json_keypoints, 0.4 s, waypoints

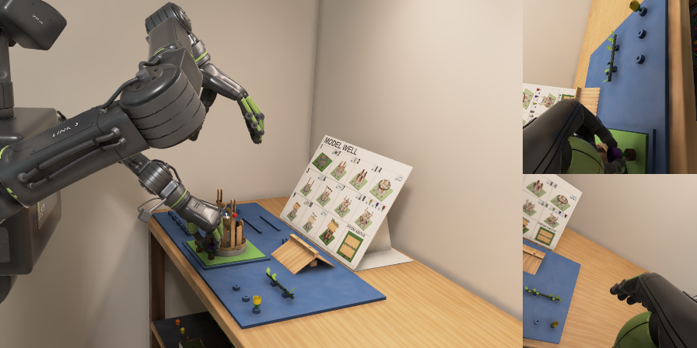R 426 9 392, 0 0 -100, 100 0 0, 96, tips 15 -12 123, 21 106 124, 4 106 125, -13 107 122, -28 104 102. L 424 274 56, 28 34 -90, -85 53 -6, 6, tips 15 -31 124, 16 -59 126, 6 -44 67, -10 -42 59, -22 -40 54. Base. Camera 330 -1023 601, 16 95 -26, 99 -15 4
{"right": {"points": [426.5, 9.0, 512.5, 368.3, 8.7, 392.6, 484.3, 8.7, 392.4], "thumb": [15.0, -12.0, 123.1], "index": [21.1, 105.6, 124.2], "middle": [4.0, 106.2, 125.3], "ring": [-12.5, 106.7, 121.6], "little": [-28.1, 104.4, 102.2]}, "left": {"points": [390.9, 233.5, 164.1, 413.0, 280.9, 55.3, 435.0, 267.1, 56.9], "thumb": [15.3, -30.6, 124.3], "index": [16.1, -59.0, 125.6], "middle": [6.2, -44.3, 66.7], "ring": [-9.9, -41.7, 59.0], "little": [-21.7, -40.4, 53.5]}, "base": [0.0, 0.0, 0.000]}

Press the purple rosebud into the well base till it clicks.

{"right": {"points": [426.3, 9.1, 512.6, 368.2, 8.8, 392.6, 484.2, 8.8, 392.5], "thumb": [14.9, -11.9, 123.1]}, "left": {"points": [391.3, 233.9, 160.4, 416.0, 279.7, 51.8, 432.9, 269.1, 53.0], "thumb": [18.2, -48.1, 118.1], "index": [19.0, -42.3, 119.5], "middle": [6.2, -44.3, 64.1], "ring": [-9.9, -42.2, 57.5], "little": [-21.7, -41.4, 51.5]}, "base": [0.0, -0.1, 0.000]}
